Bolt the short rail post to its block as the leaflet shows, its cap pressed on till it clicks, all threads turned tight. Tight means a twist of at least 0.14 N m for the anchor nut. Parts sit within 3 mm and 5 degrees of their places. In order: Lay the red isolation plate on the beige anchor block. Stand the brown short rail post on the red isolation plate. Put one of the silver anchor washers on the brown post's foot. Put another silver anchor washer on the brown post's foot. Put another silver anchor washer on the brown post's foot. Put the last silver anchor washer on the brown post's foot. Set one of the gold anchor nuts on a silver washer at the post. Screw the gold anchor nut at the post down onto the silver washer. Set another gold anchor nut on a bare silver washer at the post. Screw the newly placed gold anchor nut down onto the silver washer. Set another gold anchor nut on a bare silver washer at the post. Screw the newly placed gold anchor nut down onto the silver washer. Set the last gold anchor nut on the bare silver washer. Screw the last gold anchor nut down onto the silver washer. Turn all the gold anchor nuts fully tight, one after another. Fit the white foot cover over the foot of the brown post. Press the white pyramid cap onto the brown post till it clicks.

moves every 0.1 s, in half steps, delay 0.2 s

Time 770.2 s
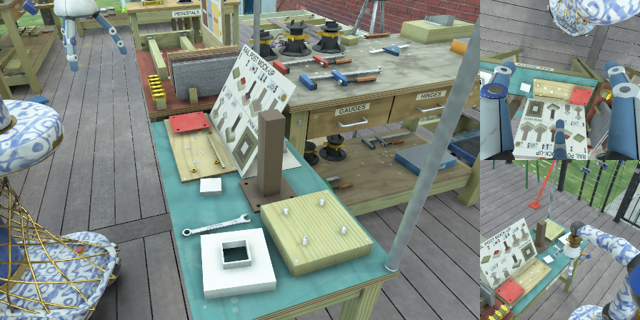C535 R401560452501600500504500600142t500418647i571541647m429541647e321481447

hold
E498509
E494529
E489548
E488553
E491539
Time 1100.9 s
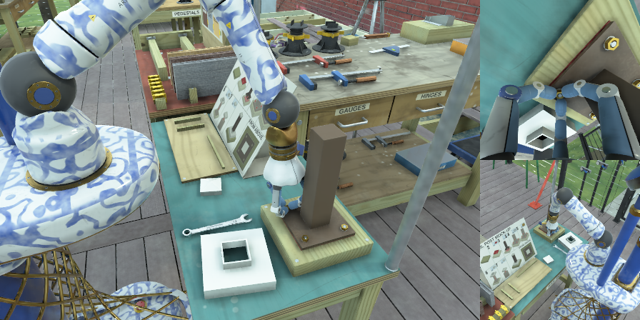C535 R521634391510599491549487414013t500485632i514504633m489508632e470507419

Rm498500500
Rt500500501
R500500500504500495500
R500500500507494492500
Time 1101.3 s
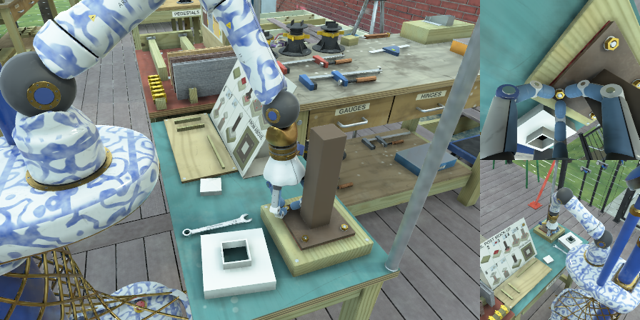C535 R521634391510599491549487414019t500482632i516508633m485509632e470507419

R501498498504468495500
R501498498498440499500
R500498500493426502500
R500498500491424501500
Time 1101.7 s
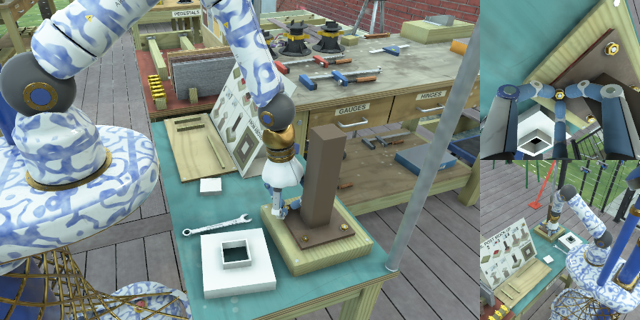C535 R521634391515599495562487422020t500482633i516509633m485509632e471504413

R499500502492424499500
R499500502492424497500
R500498500489424494500
R500498500490430492500
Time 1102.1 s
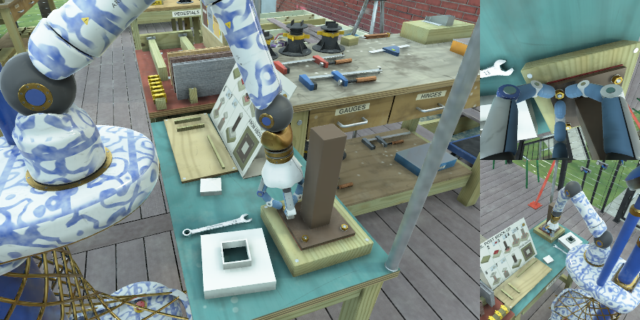C535 R521634391518598498595482475020t500482633i516509633m485509632e472501402

R500498500493456496500
R500498500498484499500
R499500502500498500500
hold
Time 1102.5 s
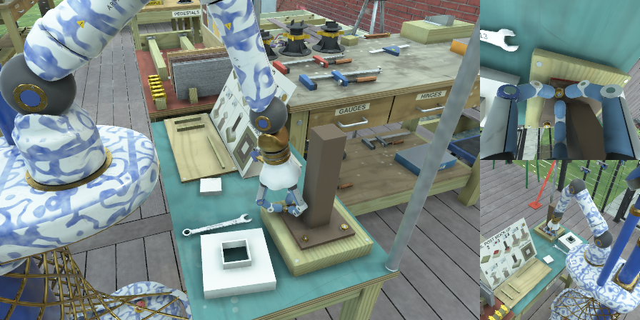C535 R522634391521598498597479508020t500482633i516509633m485509632e473499396

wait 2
Rt500503500i497499500m502499500
R498502499502498501500t500505500i495498500m504497500
Rt500505500
R501500498t500505500i496497500m504497500
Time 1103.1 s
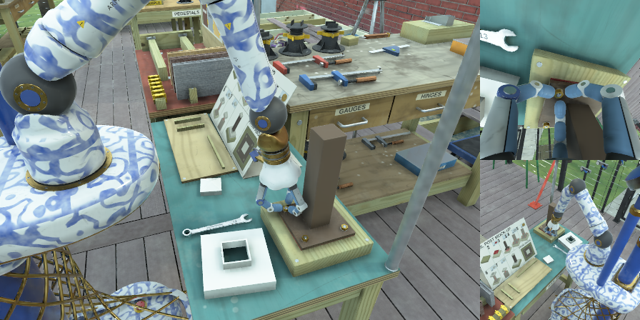C535 R522634391522598499597479508019t500483633i515508633m485509632e473499396

Rt500499500i496497500m504498500
Ri496497500m504498500
Rt500501499i499500500m501500500
Rt500506497i496498496m504498496
